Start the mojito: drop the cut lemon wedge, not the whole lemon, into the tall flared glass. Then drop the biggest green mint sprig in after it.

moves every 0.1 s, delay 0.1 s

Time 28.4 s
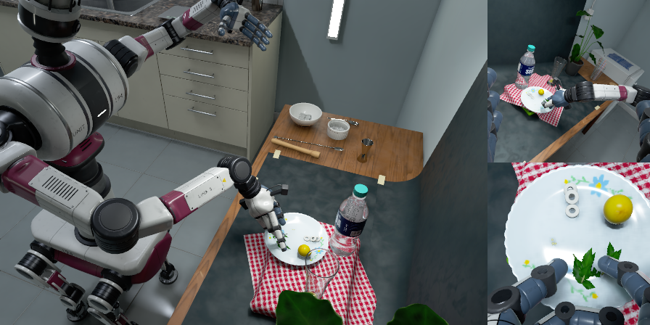C542 R530705412559580488485496401028t500490645i523604628m500536647r477478597e432654370 L502605509529519406411469467126t500576645i523426647m500426647r477426647e428639597

R502513500
R500510500
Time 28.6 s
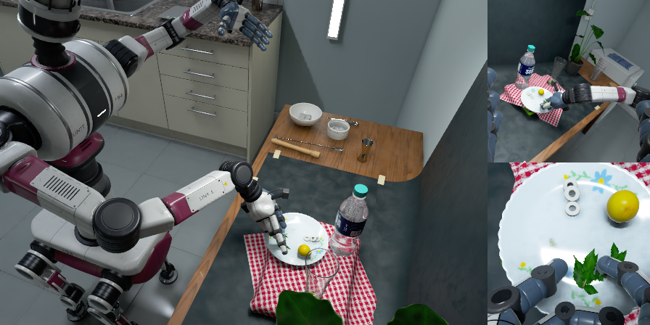C542 R530708411559580487485496401028t500490645i523604628m500536647r477478597e432655371 L502605509529519406411469467126t500576645i523426647m500426647r477426647e428639597

hold
R500501500
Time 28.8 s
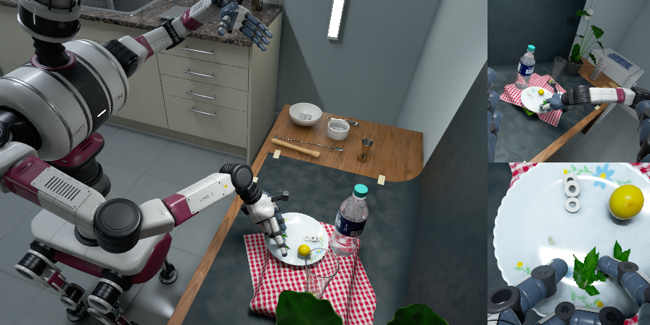C542 R530710412559580487485496401028t500490645i523604628m500536647r477478597e432656372 L502605509529519406411469467126t500576645i523426647m500426647r477426647e428639597

hold
hold
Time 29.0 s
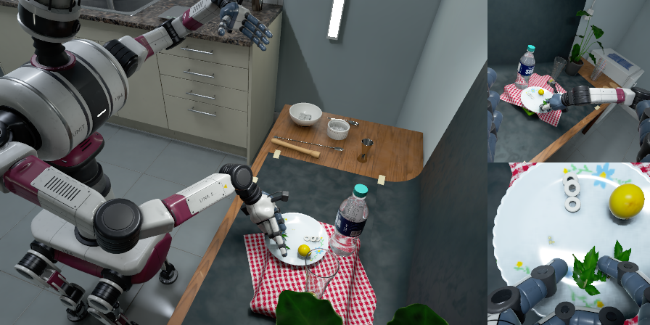C542 R530710411559580487485496401028t500490645i523604628m500536647r477478597e432656372 L502605509529519406411469467126t500576645i523426647m500426647r477426647e428639597

Rm500497500
Rm500493501
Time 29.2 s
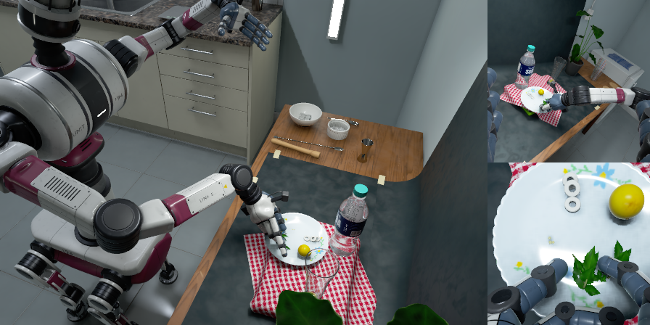C542 R530710411559580487485496401028t500490645i523604628m500536647r477478597e432656372 L502605509529519406411469467126t500576645i523426647m500426647r477426647e428639597

Rm500492501
Rm500492501
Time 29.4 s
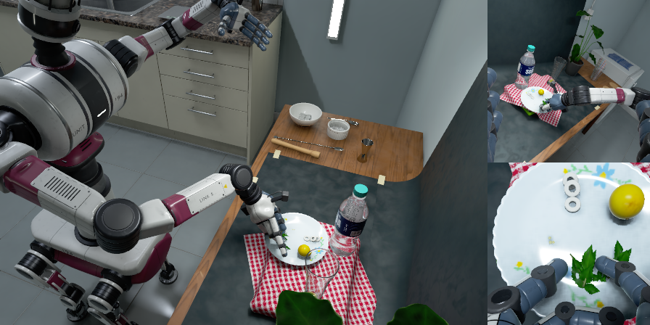C542 R530710412559580487485496401025t500490645i523604628m500532647r477478597e432656372 L502605509529519406411469467126t500576645i523426647m500426647r477426647e428639597

Rm500491500
Rm500491499
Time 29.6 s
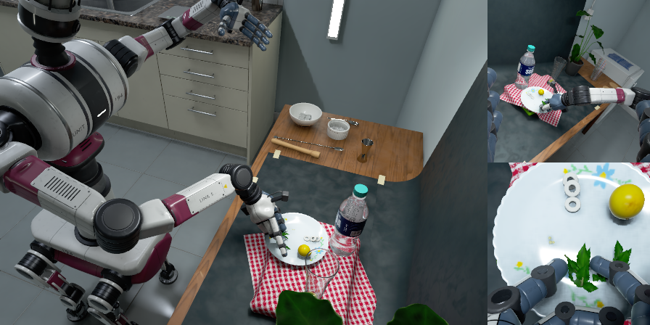C542 R530710412559580487485496401020t500490645i523604628m500527648r477478597e432656372 L502605509529519406411469467126t500576645i523426647m500426647r477426647e428639597

Rm500490499
Rm500491499
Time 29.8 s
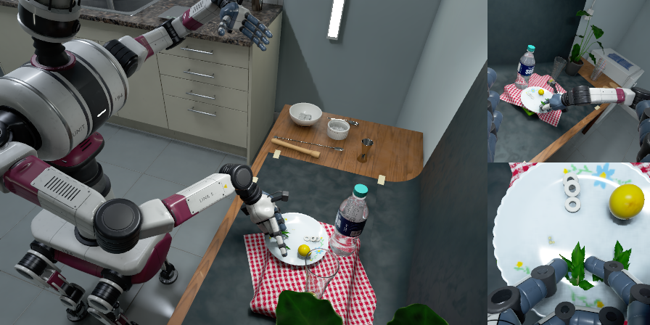C542 R530710412559580487485496401015t500490645i523604628m500522647r477478597e432656372 L502605509529519406411469467126t500576645i523426647m500426647r477426647e428639597

Rm500491499
Rm500491498
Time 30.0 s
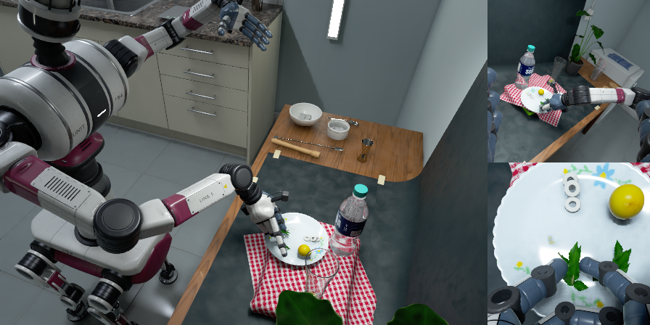C542 R530710412559580487485496401010t500490645i523604628m500517647r477478597e432656372 L502605509529519406411469467126t500576645i523426647m500426647r477426647e428639597

Rt500501500m500490498
Rm500490497
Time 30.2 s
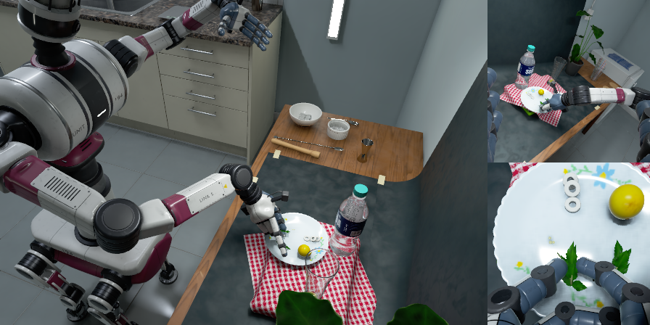C542 R530710412559580487485496401006t500490645i523604628m500513646r477478597e432656372 L502605509529519406411469467126t500576645i523426647m500426647r477426647e428639597

Rt500502500m500490497
Rt500504500m500489496
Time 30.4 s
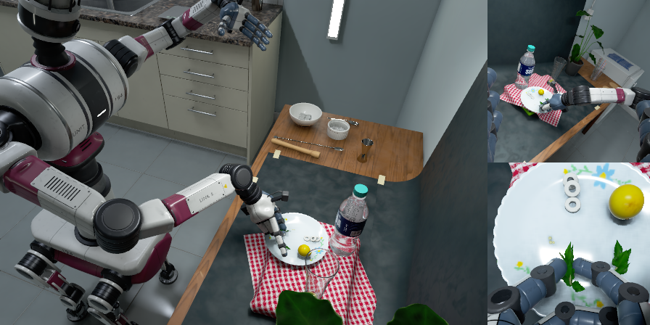C542 R530710412559580487485496401004t500489645i523604628m500510646r477478597e432656372 L501605509529519406411469467126t500576645i523426647m500426647r477426647e428639597

Rt500505499m500489496
Rt500507498m500489495
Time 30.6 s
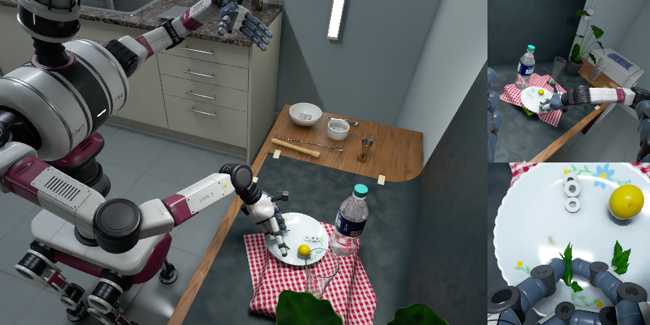C542 R530710412559580487485496401002t500489646i523604628m500508646r477478597e432656372 L501605509529519406411469467126t500576645i523426647m500426647r477426647e428639597

hold
hold
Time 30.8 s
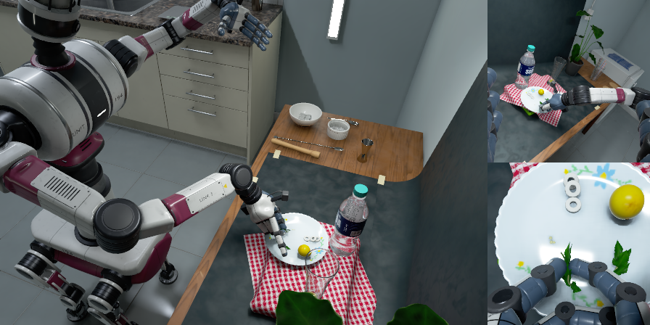C542 R530710412559580488485496401000t500489646i523604628m500507645r477478597e432656372 L501605509529519406411469467126t500576645i523426647m500426647r477426647e428639597

hold
hold
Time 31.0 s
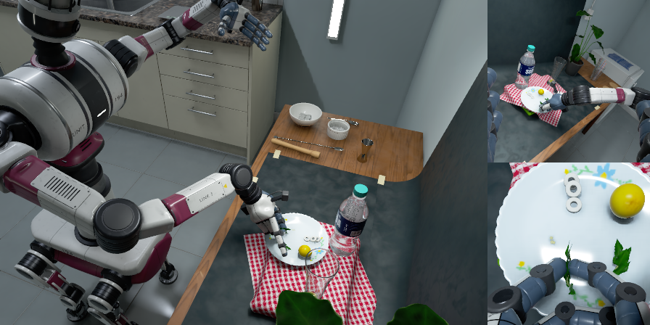C542 R530710412559580488485496401000t500489646i523604628m500506644r477478597e432656372 L501605509529519406411469467126t500576645i523426647m500426647r477426647e428639597

hold
hold
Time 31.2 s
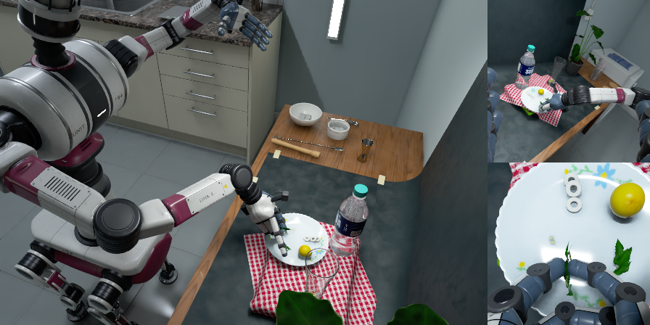C542 R530710412559580487485496401000t500489646i523604628m500506644r477478597e432656372 L502605509529519406411469467126t500576645i523426647m500426647r477426647e428639597

hold
hold
